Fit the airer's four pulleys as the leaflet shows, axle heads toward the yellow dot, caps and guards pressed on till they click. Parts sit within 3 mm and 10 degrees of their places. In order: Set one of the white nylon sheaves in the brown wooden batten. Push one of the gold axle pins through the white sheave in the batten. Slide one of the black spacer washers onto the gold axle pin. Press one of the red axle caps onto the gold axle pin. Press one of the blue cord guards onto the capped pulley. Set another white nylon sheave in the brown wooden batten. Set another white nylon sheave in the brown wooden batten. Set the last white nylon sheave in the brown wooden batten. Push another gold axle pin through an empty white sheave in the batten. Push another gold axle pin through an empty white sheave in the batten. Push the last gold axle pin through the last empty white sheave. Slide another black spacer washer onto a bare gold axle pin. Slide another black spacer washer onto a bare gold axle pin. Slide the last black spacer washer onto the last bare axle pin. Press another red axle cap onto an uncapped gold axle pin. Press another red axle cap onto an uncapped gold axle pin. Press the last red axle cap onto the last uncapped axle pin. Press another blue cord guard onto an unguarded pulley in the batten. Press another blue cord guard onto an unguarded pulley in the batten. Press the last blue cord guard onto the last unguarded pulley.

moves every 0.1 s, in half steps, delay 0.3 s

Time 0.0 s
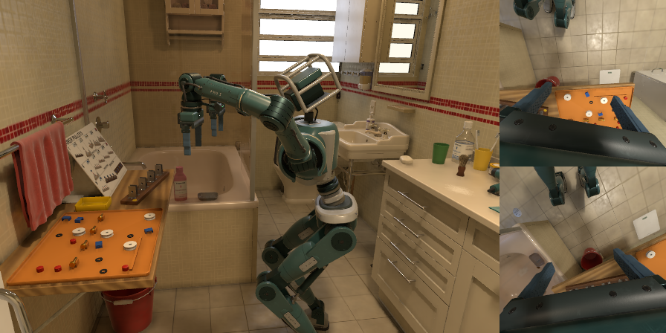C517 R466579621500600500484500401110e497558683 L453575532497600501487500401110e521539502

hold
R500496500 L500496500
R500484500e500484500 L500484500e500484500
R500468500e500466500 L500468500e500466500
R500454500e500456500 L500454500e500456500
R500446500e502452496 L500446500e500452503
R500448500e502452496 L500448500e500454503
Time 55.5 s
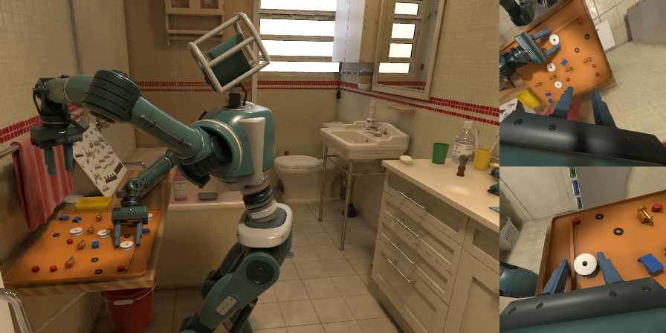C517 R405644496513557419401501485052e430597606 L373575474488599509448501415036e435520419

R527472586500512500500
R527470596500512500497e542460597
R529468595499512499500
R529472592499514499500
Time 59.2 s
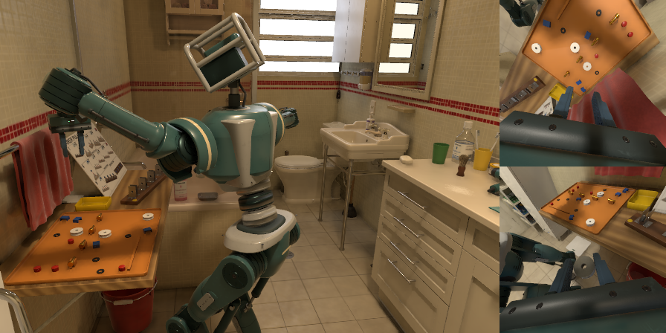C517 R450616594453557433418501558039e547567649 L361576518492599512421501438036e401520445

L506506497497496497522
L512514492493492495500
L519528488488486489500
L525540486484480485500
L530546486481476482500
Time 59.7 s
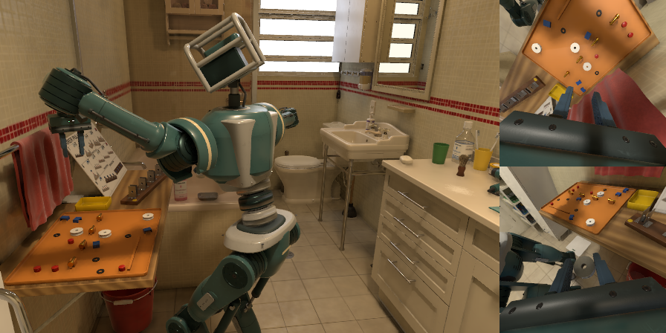C517 R450616594453557433418501557039e547567649 L362576517492599512422501437038e401520445

L532546485480476481500
L531548483481476479500
L529552482483476478500
L532550482484476476500
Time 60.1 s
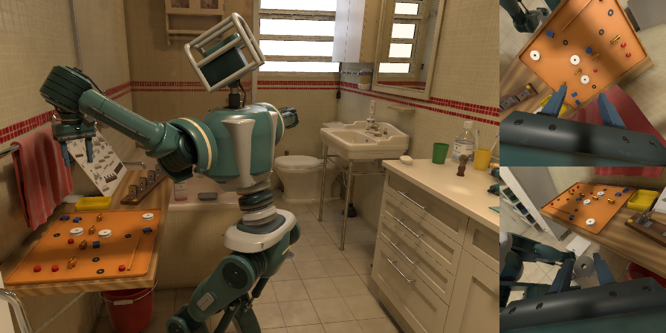C517 R450616594453557433418501557039e547567649 L367584515501600500431501427058e399519448

L536546484484476476500
L538546485486474478500
L538548485487476477500
L535548485489476475500
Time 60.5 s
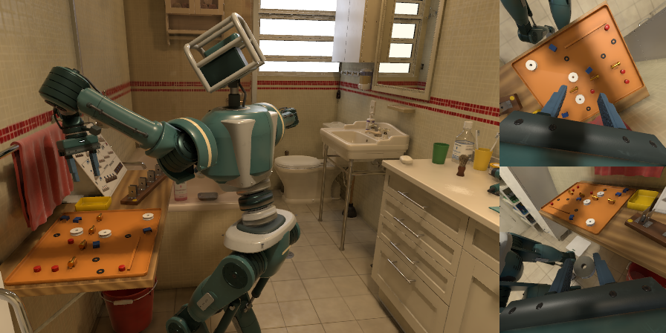C517 R450616594453557433418501557039e547567649 L373595511518598489446501416058e396520453

L532546482490476474500
L532546482492474473500
L532548482493474474500
L531546480493476474500
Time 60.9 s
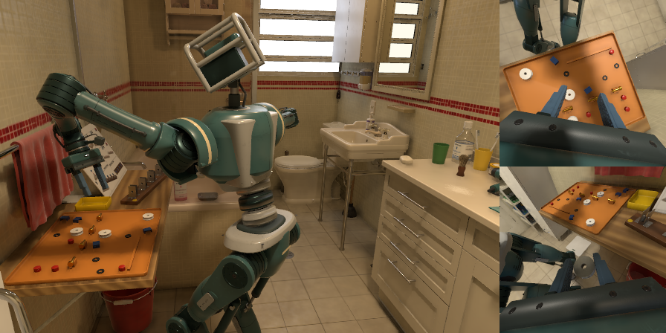C517 R450616594453557433418501557039e547567649 L381605507538591484462500408058e392524456

L529544482494476473500
L532546482494476473500
L532548482496476474500
L535550482499476474500
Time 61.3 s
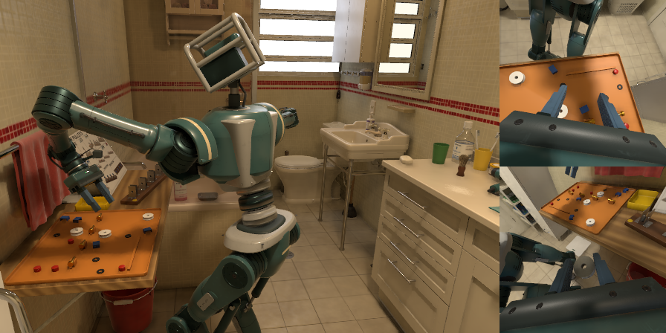C517 R450616594453557433418501557039e547567649 L388616503557581488480500402058e388531455

L539552484500476476500
L543556491501482480500
L541556498501490489500
L535546500500496494500e489516518
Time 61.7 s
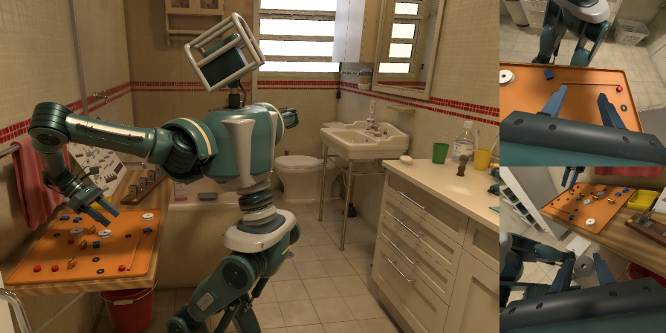C517 R450616594453557433418501557039e547567649 L395626499574568498498499400058e386541452

L527532500e490496528
L514518501e493492522
hold
hold
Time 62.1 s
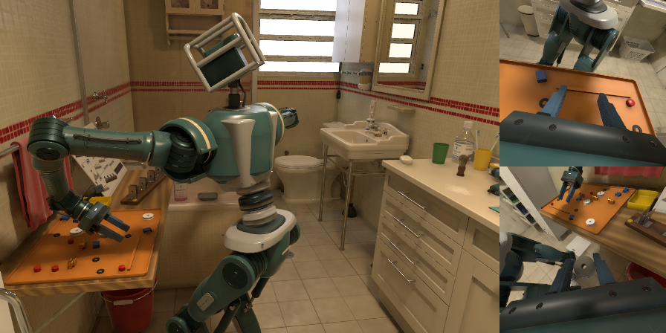C517 R450616594453557433418501557039e547567649 L404638497580559505507499400058e384548452

hold
hold
hold
hold
hold
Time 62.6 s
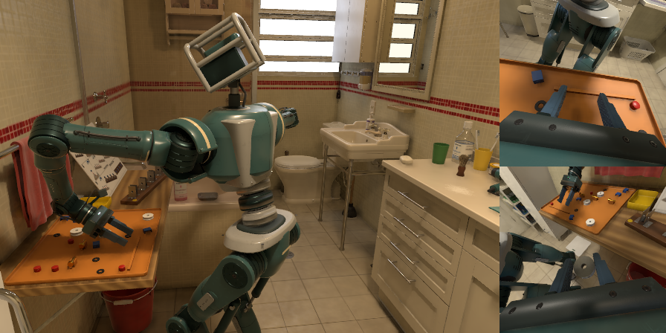C517 R450616594453557433418501557039e547567649 L405640497580560505507499400058e383547455

hold
R488502492500498500500
R473504482500494500500
R454510466501488499500
R439514453501484499500
R433516447501484499500
R435516448501484499500
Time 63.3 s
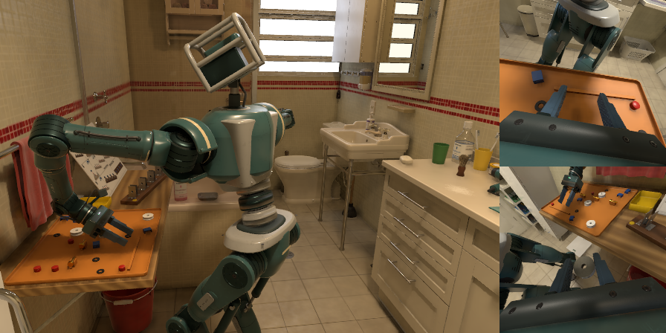C517 R446617591455557431416501555039e543568650 L405640497580560505507499400058e383547455

R433516447501484499500
R431514447501484499500e387516494
R431512447501484499500
R432512448503484500500
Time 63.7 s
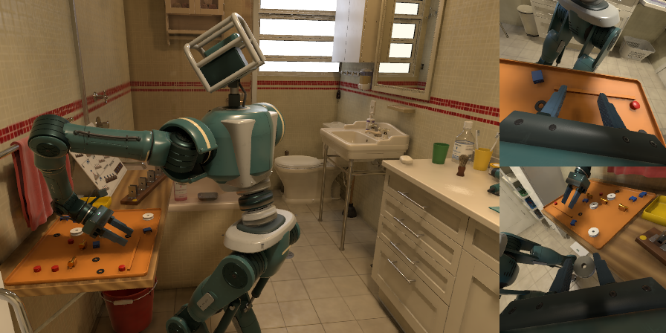C517 R432620580465559427410502544039e520575654 L405640497580560505507499400058e383547455

R432512448503484500500
R433512447503484500500
R434512444501486499500
R434512444501486499500
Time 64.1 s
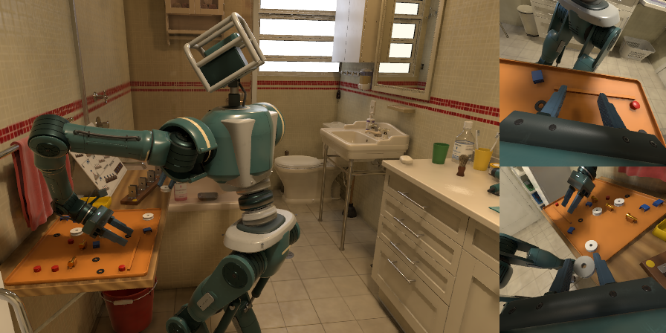C517 R417623569475560424405502532039e496579651 L405640497580560505507499400058e382547455

R432512445501484499500
R432512445501484501500
R431512447501484501500
R433512450503484500500
